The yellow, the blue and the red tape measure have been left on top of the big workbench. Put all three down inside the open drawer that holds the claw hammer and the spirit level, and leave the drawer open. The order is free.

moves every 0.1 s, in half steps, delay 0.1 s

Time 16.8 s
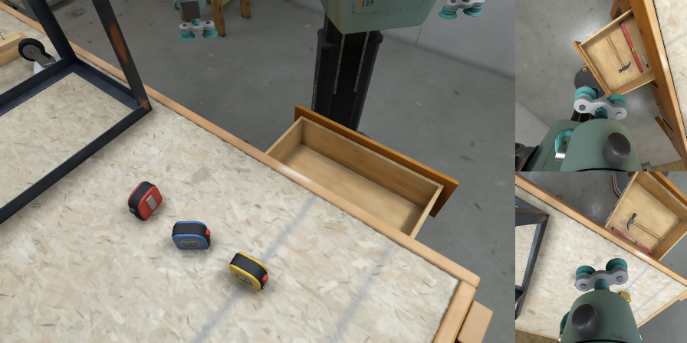C554 R467601414500600500599501512040e529527452 L594593407500600500401500489040e643529463

hold
R498502494 L500500500
R493508485
R485514473
R478522457
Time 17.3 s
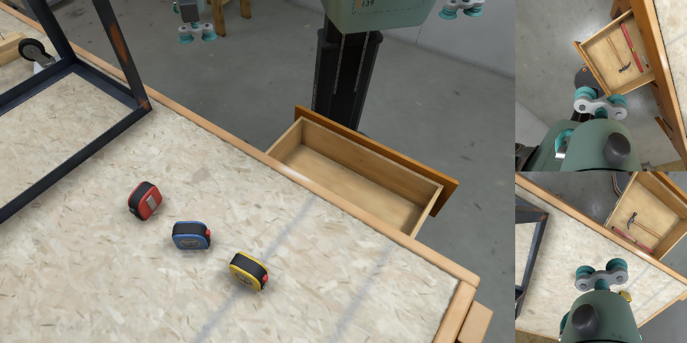C554 R466602412499600500599501512040e528528451 L594593407500600500401500489040e643529463

R470530440
R464538427
R460542420
R459544417
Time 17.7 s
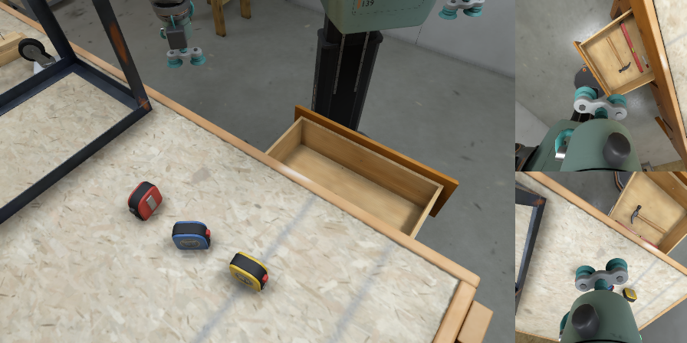C554 R458610396500600500599500512040e514534442 L594593407500600500401500489040e643529463

R458544415
R459542417
R459542417
R459544417
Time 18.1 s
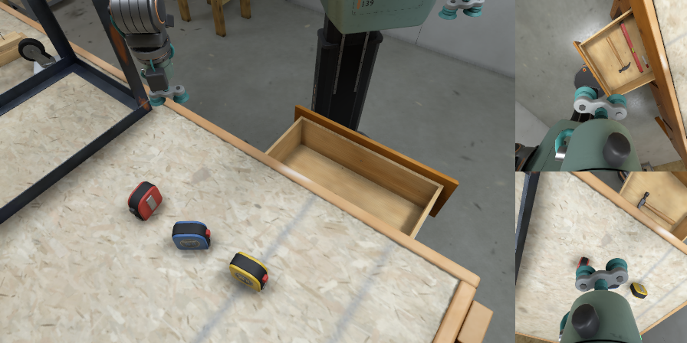C554 R450619378500600500599500512040e498546434 L594593407500600500401500489040e643529463

R458544415
R458544415500500500500
R461540422
R464534432
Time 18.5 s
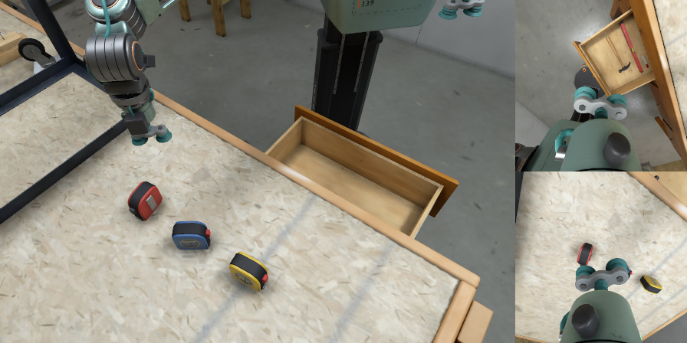C554 R441628361500600501599500512040e482566428 L594593407500600500401500489040e643529463

R473526448
R480520464
R489510478
R495504491498500501500
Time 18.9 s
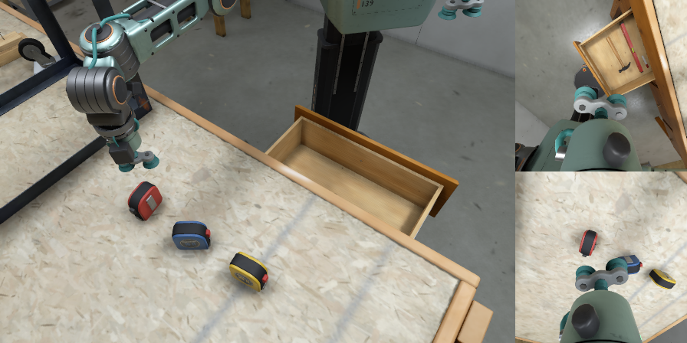C554 R437633352500600501599500512040e476584424 L594593407500600500401500489040e643529463

hold
hold
R501500502
R495510506
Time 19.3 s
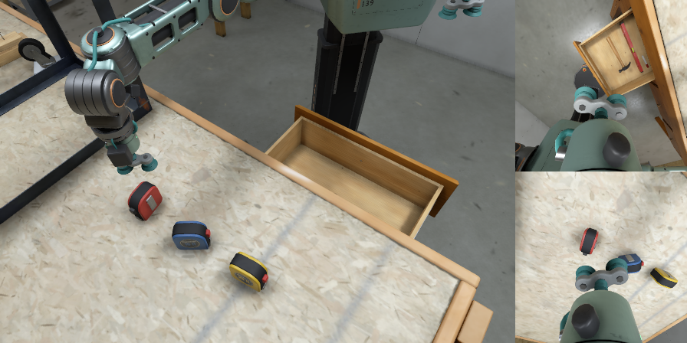C554 R437633352500600500599500512040e475585424 L594593407500600500401500489040e643529463

R491524511
R488540514
R488552514
R491566511
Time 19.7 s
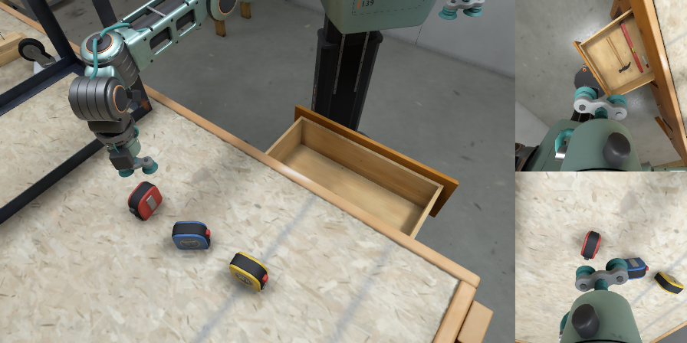C554 R434640355500600500599500512040e474585425 L594593407500600500401500489040e643529463

R494576506
R497574503
R501566502500500500460
R501552502
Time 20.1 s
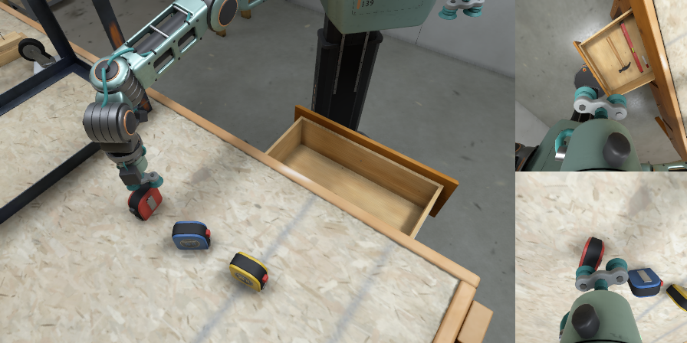C554 R434656356500600501599500512040e474591424 L594593407500600500401500489040e643529463

R500540500
R500524500
R502514499
R500512500
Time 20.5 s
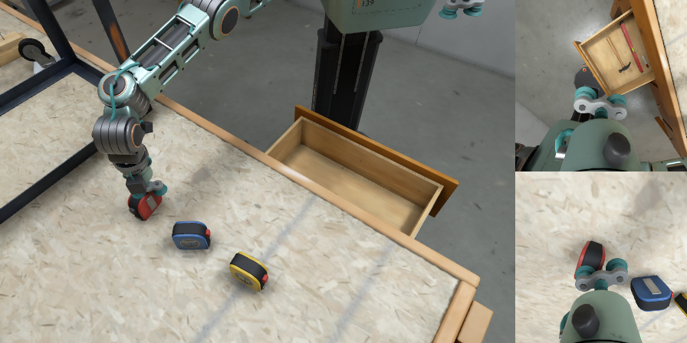C554 R434661356499600500599501512000e474594423 L594593407500600500401500489040e643529463

hold
hold
hold
R506504506 L497500497
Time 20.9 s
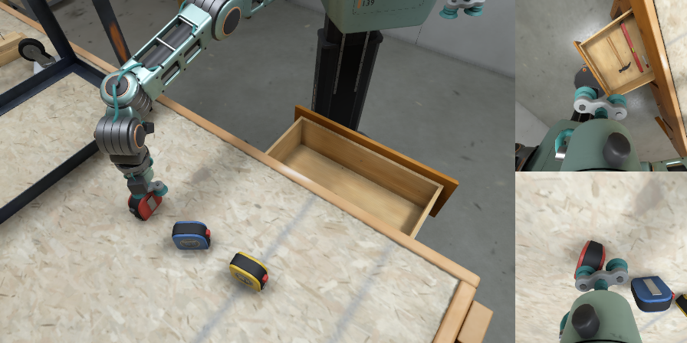C554 R434661356498600501599502512000e475594423 L595593407500600500401500489040e643529463

R518496515e510464499
R532488528
R546480540500502494500
R564468555500510494500
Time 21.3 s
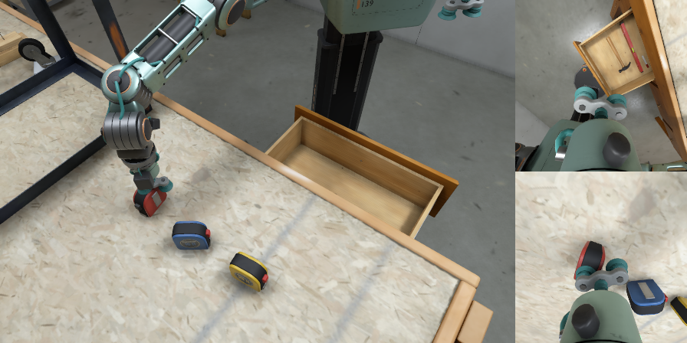C554 R439660360498600499599502512000e483581421 L594593407501600500401501489040e642529463

R574462567503520495500
R580464573503528495500
R581468575503532495500
R581474575500532494500
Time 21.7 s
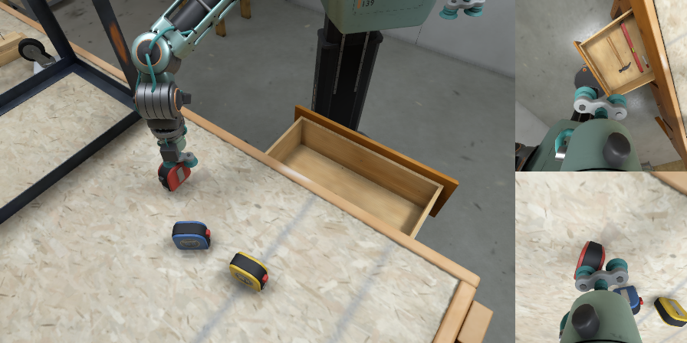C554 R454653375497600500600503494000e504562421 L594593407500600500401500489040e642529463

R582476573500532494500
R584478574503532495500
R587480575503534495500
R586484573500532494500
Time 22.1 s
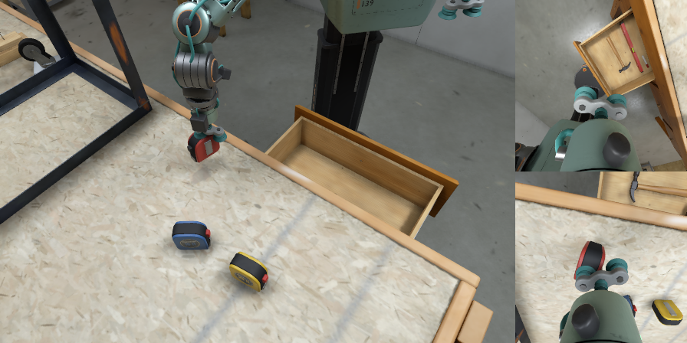C554 R469649389497600500596503473000e517551425 L594593407501600500401501489040e642529463

R586490571500532494500
R586498571500532494500e561468533
R586508571500534494500e560476531
R585520569498534494500
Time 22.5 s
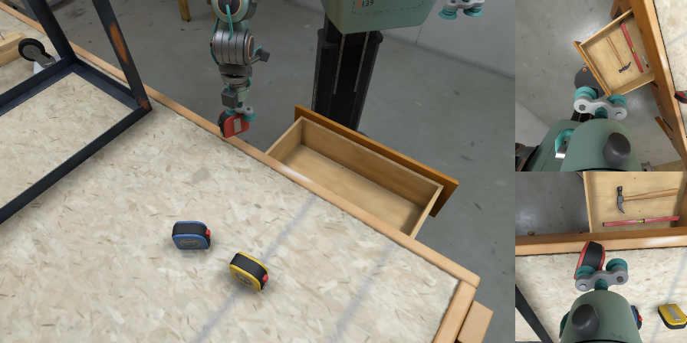C554 R489649406498600501586502448000e537542434 L594593407501600500401501489040e642529463

R583534564499532496500
R576552560499532496500
R567566552498532494500e512518484
R558578544498532494500e491526471
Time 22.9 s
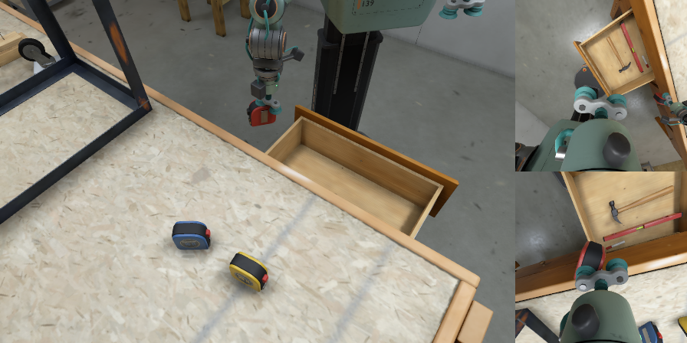C554 R505659419498600501571502430000e546544434 L594593407500600500401500489040e642529463

R552586538497532497500e494542460
R549590535497532497500e497560453
R547592535497534497500e484564449
R544592534495534497500e486574448
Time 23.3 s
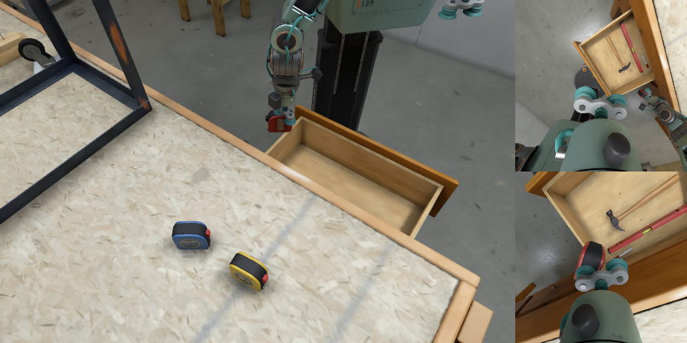C554 R515679427498600502552503415000e547556424 L594593407500600500401500489040e642529463

R542592533495532497500
R543594535495532497500e502594455
R542594533495532497500e494592460
R542594533495534497500e498600467
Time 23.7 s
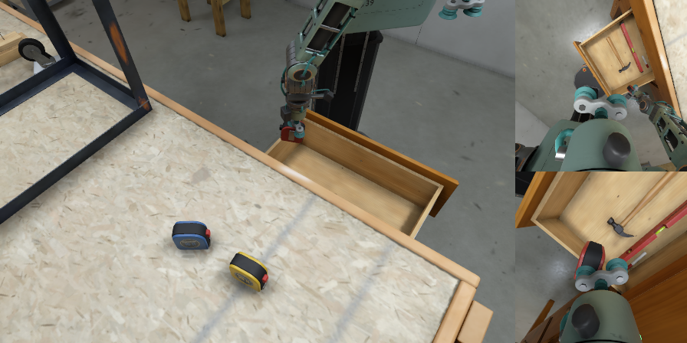C554 R524700434499600502531502405000e548575415 L594593407500600500401500489040e643529463

R540594533496534499500e498604473
R538594534496532499500e502606480
R538596532496530499500e511606488
R535598531496522499500e499608490
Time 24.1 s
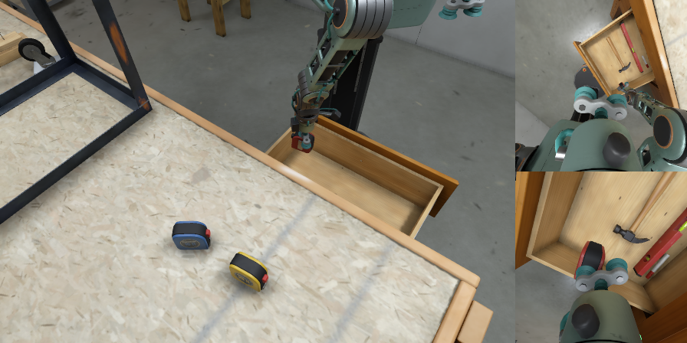C554 R532721441500600503508503400000e549597410 L594593407500600500401500489040e642529463

R532598528494512500500e495606497
R526594523e504602507
R521586519e516594516
R515574514496500499500e514576517
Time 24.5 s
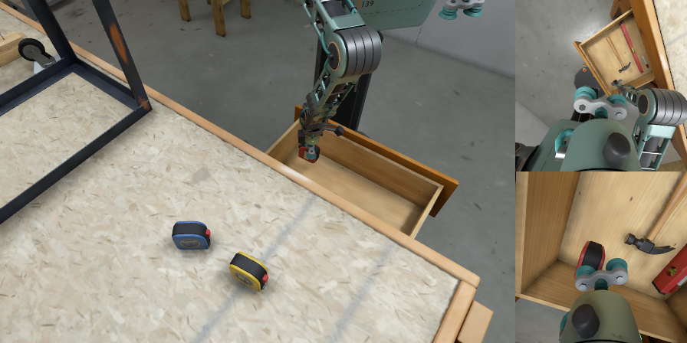C554 R538742446500600502503502400000e550619411 L594593407500600500401500489040e642529463

R509560510
R503542503
R500526500
R500510500
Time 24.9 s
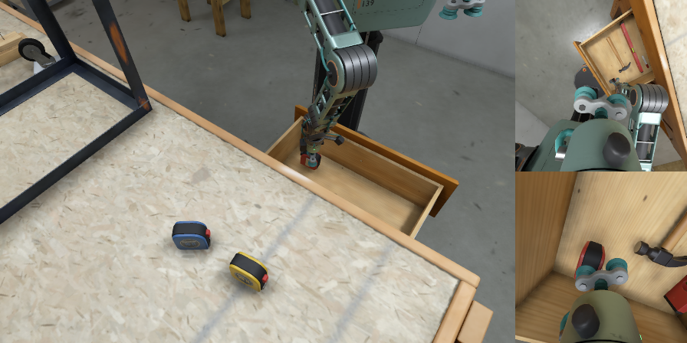C554 R539751447500600502503502400000e550627413 L594593407500600500401500489040e643529463

hold
R500498500494500500500
R500498500492500501500
hold
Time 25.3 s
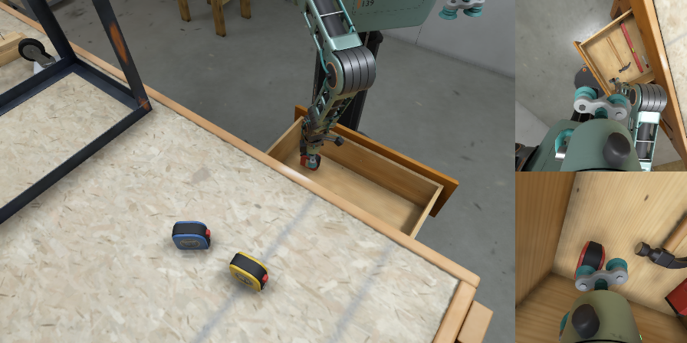C554 R539752447500600502503502400000e550629414 L594593407500600500401500489040e643529463

hold
R500498500494502500500
R500502500
R500508500494500500500
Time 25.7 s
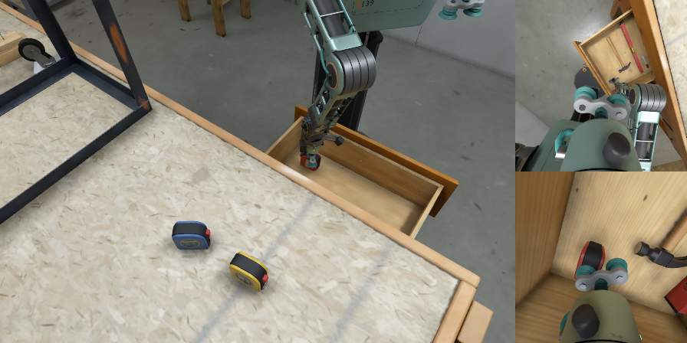C554 R539753447500600501503501400000e550629414 L594593407500600500401500489040e643529463

R499510498
R499510498
R498510501
R498510501
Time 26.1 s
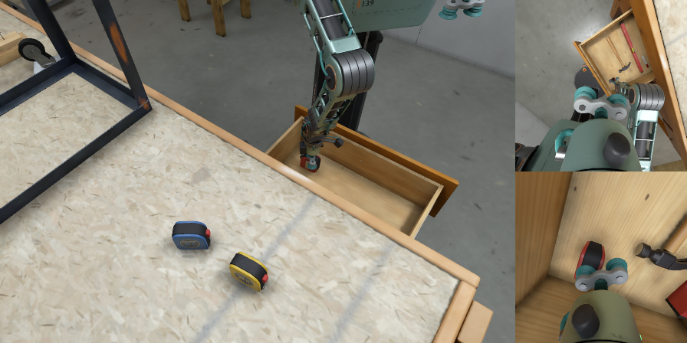C554 R539755447500600501503501400000e549631414 L594593407500600500401500489040e643529463

R500498500
hold
hold
hold
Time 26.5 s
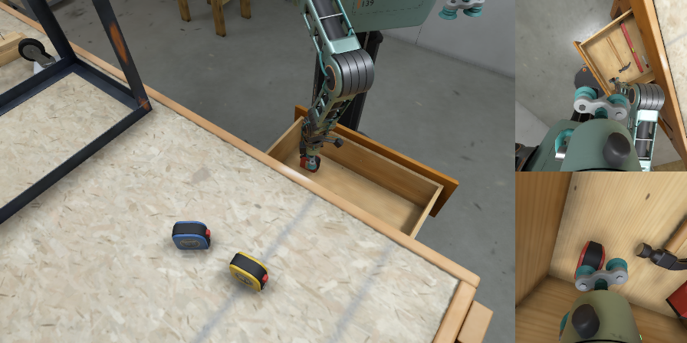C554 R539755447500600501503501400000e549631414 L594593407500600500401500489040e643529463

hold
hold
R500500500500500500530
hold
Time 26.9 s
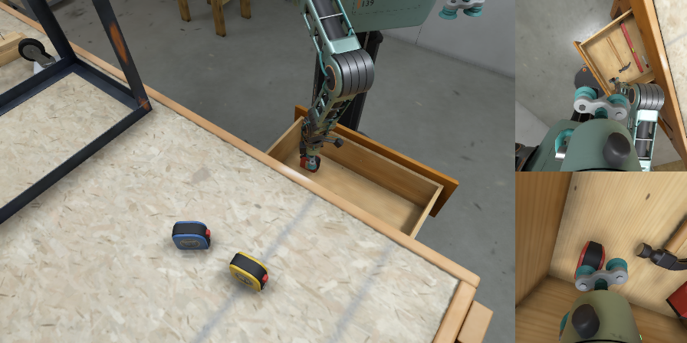C554 R539755447500600502503502400000e549631414 L594593407500600500401500489040e642529463

hold
hold
hold
hold
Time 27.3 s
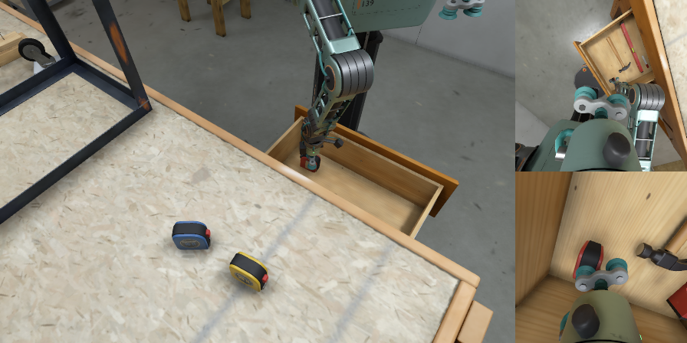C554 R539755447500600501503501400040e549631414 L594593407500600500401500489040e643529463

hold
hold
R497488499
R496472495
R492454488
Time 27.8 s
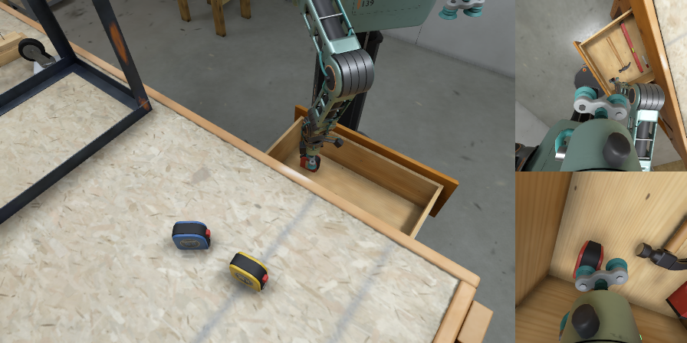C554 R539753447500600500503500400040e549629414 L594593407500600500401500489040e643529463

R488440481
R481424473
R476410464e486404483
R472402459e481394487
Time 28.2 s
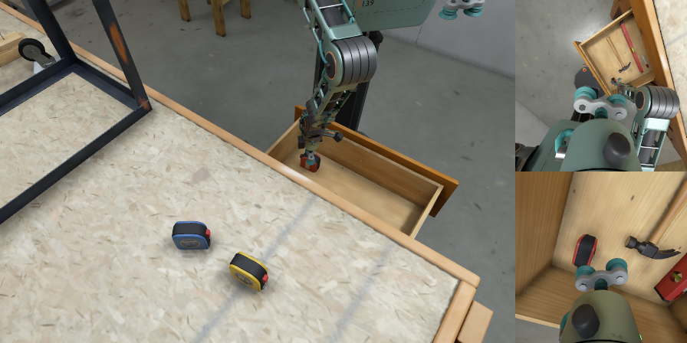C554 R536739442500600500503500400040e547613410 L594593407500600500401500489040e643529463

R470400457e473392494
R467402456500504500500e468388500
R466402454500508500500
R468404451500510500500
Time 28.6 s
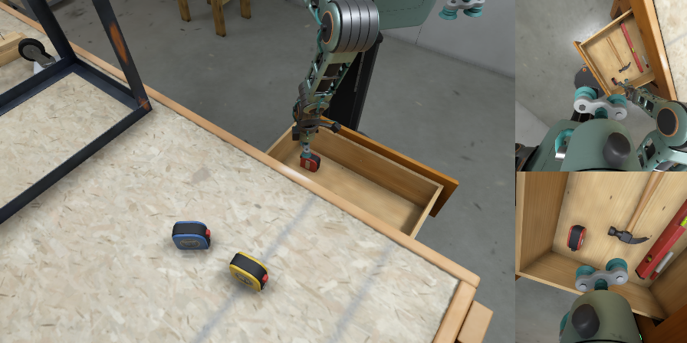C554 R529718433500600500501500400040e541589410 L594593407500600500401500489040e643529463

R465404450500512500500
R465406450500512500500
R465406450500512500500
R463406449500512500500
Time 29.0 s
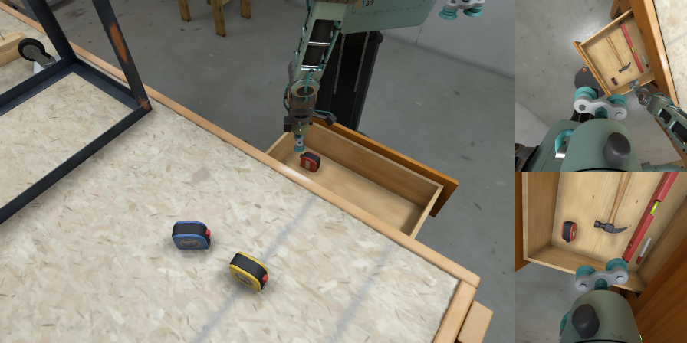C554 R522698423500600500493500400040e533566416 L594593407500600500401500489040e643529463

R462408447500512500500
R459410444502512499500
R458414442503512501500e484436547
R455420437501514502500e484448543
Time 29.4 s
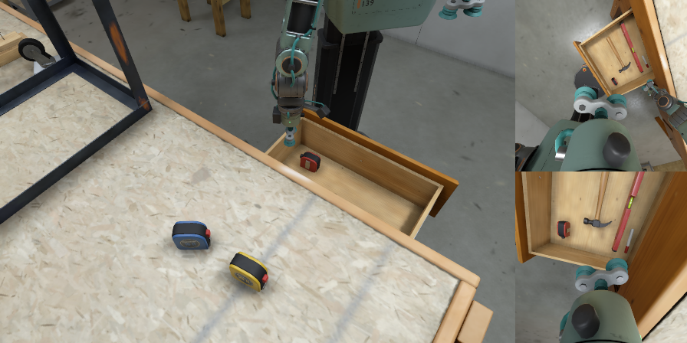C554 R514678411501600500484500401040e527549426 L594593407500600500401500489040e643529463

R453426433500514500500e479460534
R447434427500512500500
R442444422500512500500
R438454417500512500500
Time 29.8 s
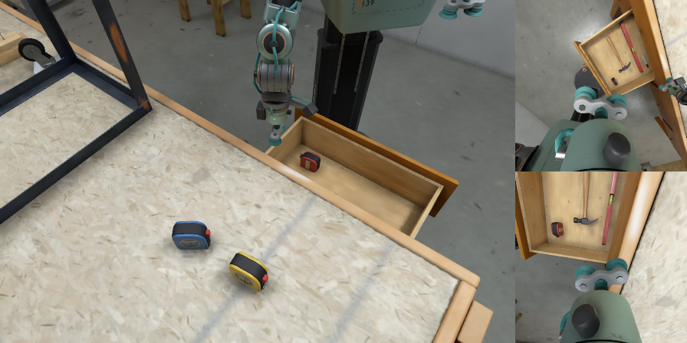C554 R504663397500600500474500403040e521543432 L594593407500600500401500489040e643529463

R435462416500514500500
R435468414499514503500
R434470412499512503500
R437468413500512500500
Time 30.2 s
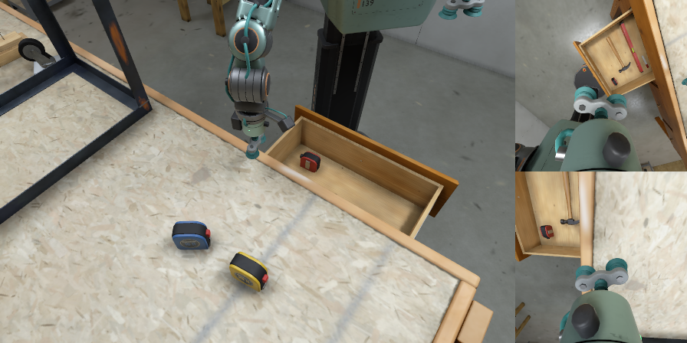C554 R490655379500600500465500406040e512547429 L594593407500600500401500489040e643529463

R437466415500512500500
R435464416498512501500
R435462416498512501500
R437458415498510501500
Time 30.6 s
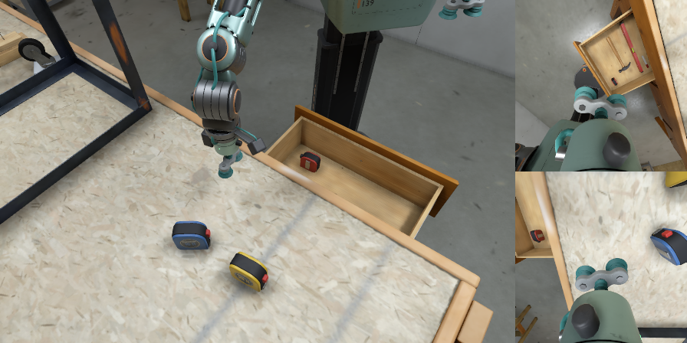C554 R477647361500600501457501410040e502557424 L594593407500600500401500489040e643529463

R440456416498508501500
R445460427
R454464441
R467472456
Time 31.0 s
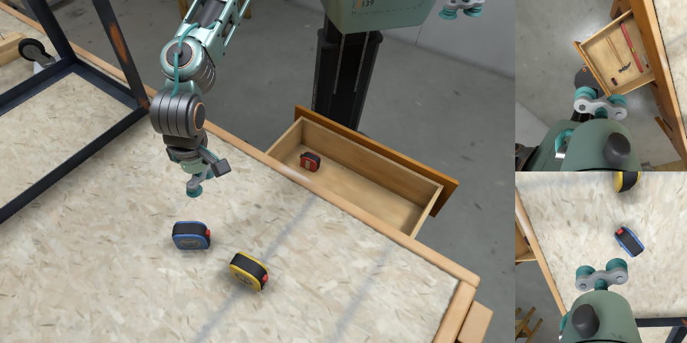C554 R465639344500600501453501412040e493573419 L594593407500600500401500489040e643529463

R477478467
R488488483
hold
hold
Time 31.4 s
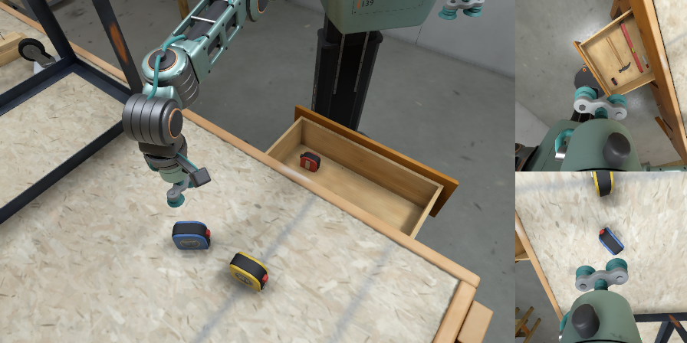C554 R461635339500600500453501412040e491582416 L594593407500600500401500489040e643529463

hold
hold
hold
R501516496
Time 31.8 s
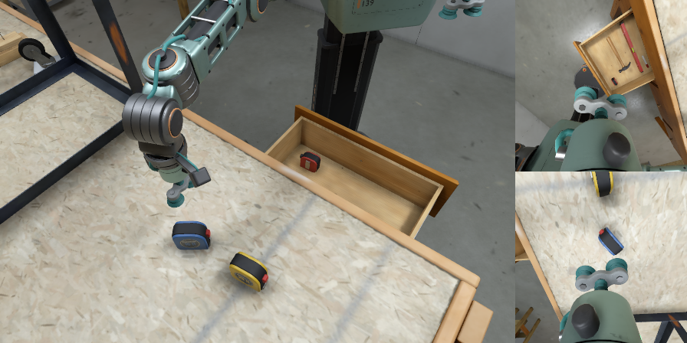C554 R461635339500600500453500412040e491582417 L594593407500600500401500489040e643529463

R500534494
R500556494
R500568494
R499576496
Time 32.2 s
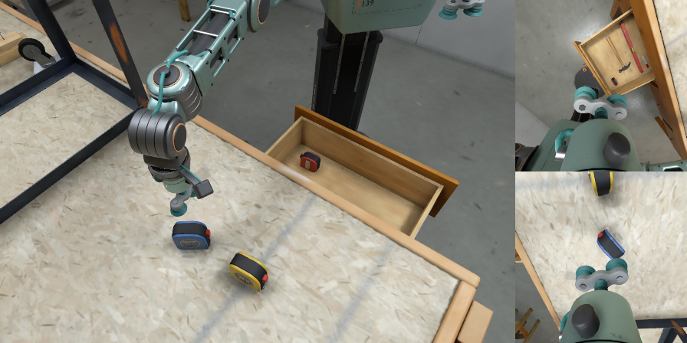C554 R461646337500600500453500412040e491589415 L594593407500600500401500489040e643529463

R500576500500500500460
R501564502
R500550500
R500532500
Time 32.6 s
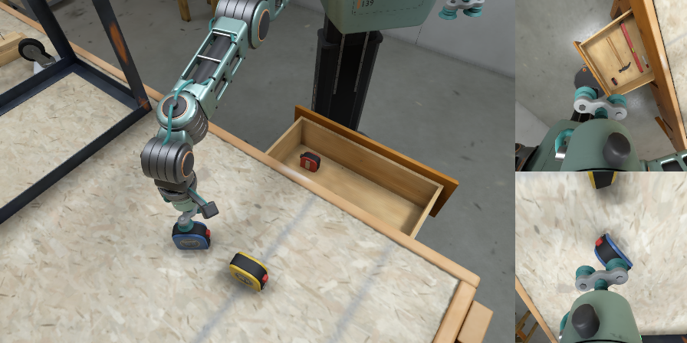C554 R461660337500600501453501412000e490597414 L594593407500600500401500489040e643529463

R500518500
R503512501500500500500
hold
hold
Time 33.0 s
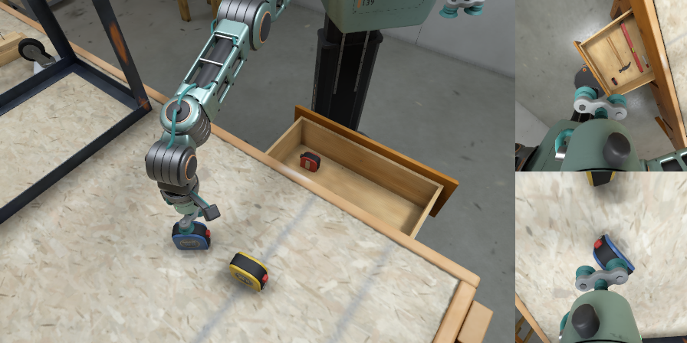C554 R461661337499600498453497412000e491596414 L594593408500600500401500489040e643529463

hold
R509502508
R518494517
R533486531
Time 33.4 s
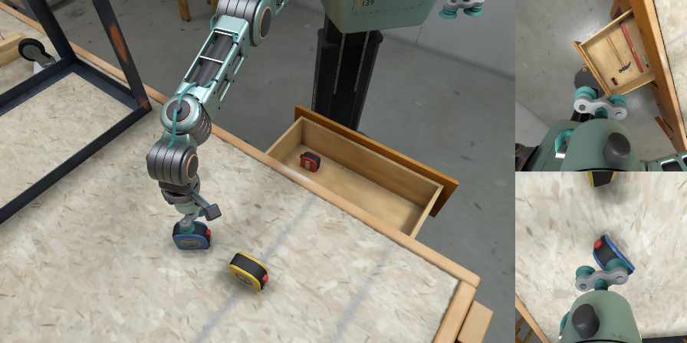C554 R462661338499600498453497412000e492590414 L594593407500600500401500489040e643529463

R546476546
R561466560505504496500
R571462572505508496500e546396525
R576464581506512498500e552400532
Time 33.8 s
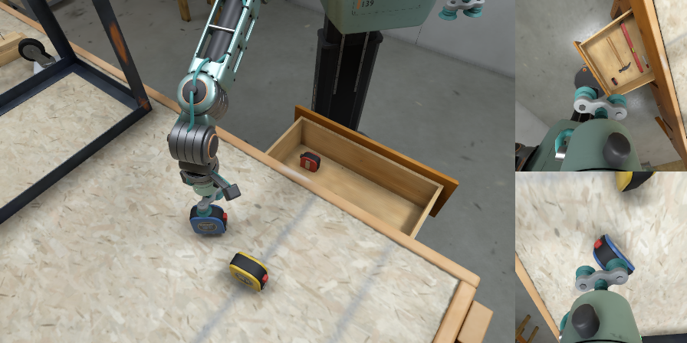C554 R473656350499600497450497413000e500567419 L594593407500600500401501489040e642529463

R577470583508514498500e549410537
R579476582507514496500
R581478583505514496500
R581480583505514496500
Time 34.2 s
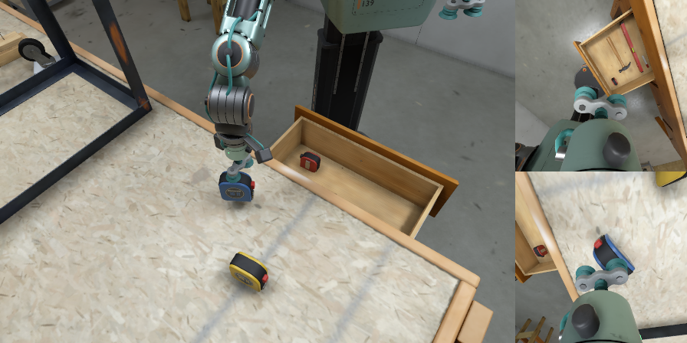C554 R489651367498600497442497419000e510549428 L594593407500600500401501489040e642529463

R581482583507514496500
R581488583507514496500
R581494581505514496500
R581502581505514496500e534466535
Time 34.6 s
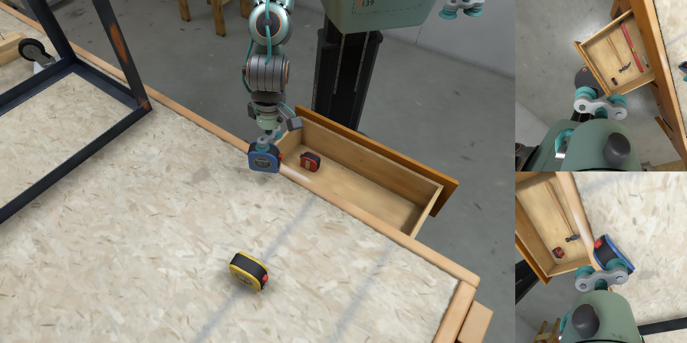C554 R506649385498600498434497425000e518537438 L594593407500600500401500489040e642529463

R580510580505514494500e534476527
R580524580505514494500
R574538575505514496500
R567560565505514496500
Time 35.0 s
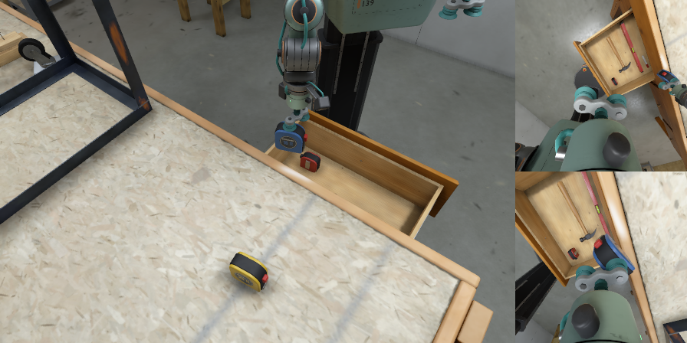C554 R522654402498600498426497432000e527533442 L594593407500600500401500489040e642529463

R559576555505514494500
R549588543505514494500
R543596535505514494500
R539602532505514494500
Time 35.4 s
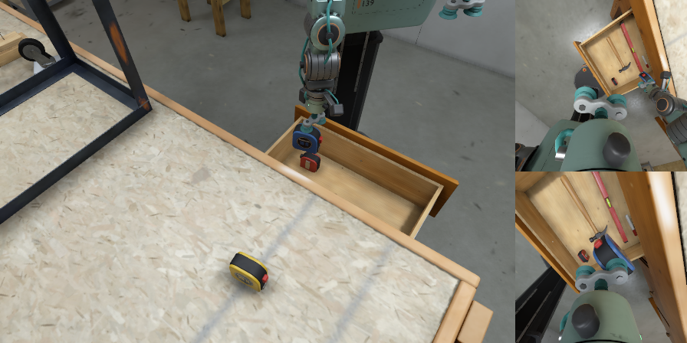C554 R533673411498600498420497440000e534544431 L594593407500600500401500489040e643529463

R539602532503514495500
R538600532503514495500
R539598532503514495500
R541596531503514495500
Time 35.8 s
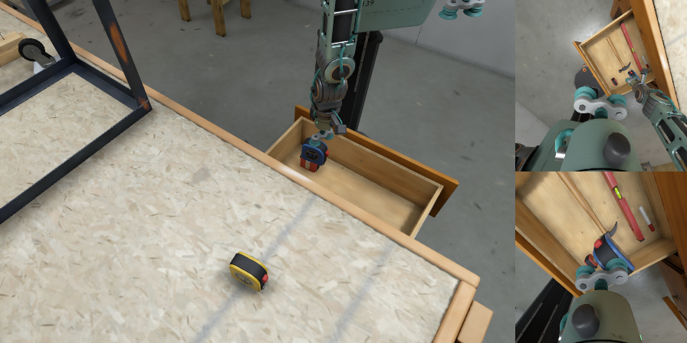C554 R541695417498600499414498448000e542564418 L594593407500600500401500489040e643529463

R542598533503514495500e533602464
R543596535503514495500e515606468
R543596537503514495500e474614464
R543596537503514495500e427624460
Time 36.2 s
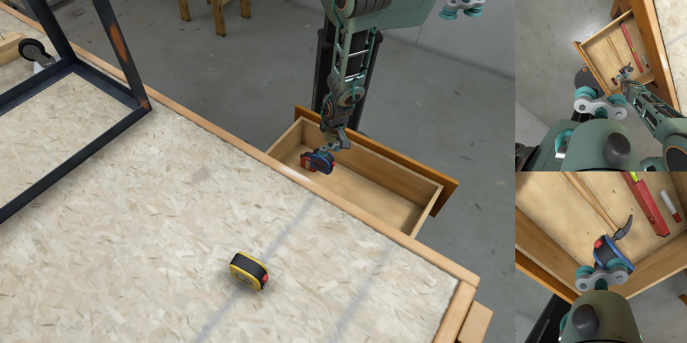C554 R550716424498600499410498457000e546587411 L595593407500600500401500489040e642529463

R541596535503512495500e417634470
R536596533503508495500e455628489
R535598531e482622504
R531592524e474614510
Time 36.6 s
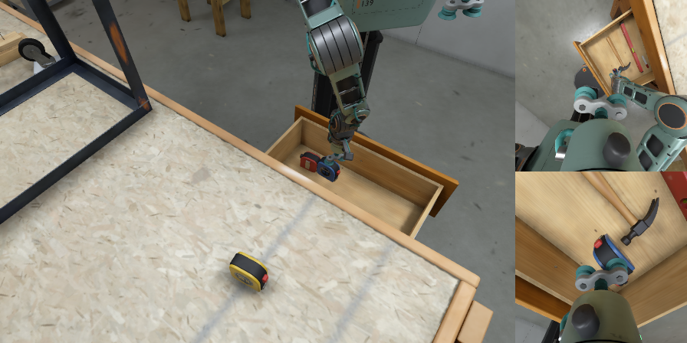C554 R558737431498600500407498463000e539614408 L594593407501600500401501489040e643529463

R523584518e461606515
R510566512e457584516
R502552508e461564515
R501532502e466542511
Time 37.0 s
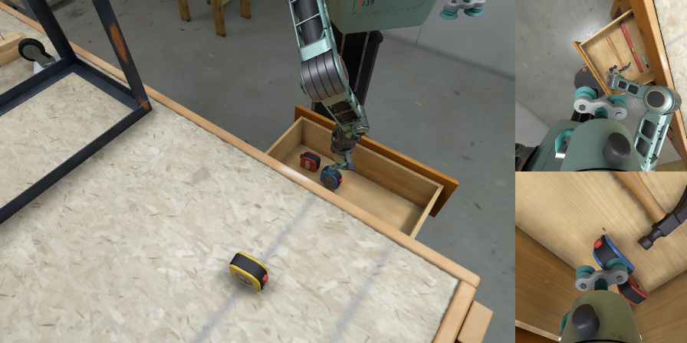C554 R561753434498600500407498463000e533633412 L594593407500600500401500489040e643529463

R503516501e473524507
R502506499
hold
hold
